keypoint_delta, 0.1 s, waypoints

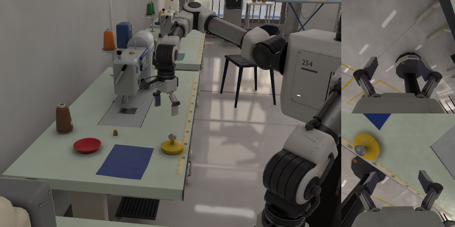R -12 527 1191, 0 100 0, -62 0 79, 96. L 193 529 449, 0 100 0, -62 0 79, 96. Camera 635, 0 41 91, 100 -1 0

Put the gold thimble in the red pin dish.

R499507500500499500500499500 L500507500499500500499500500
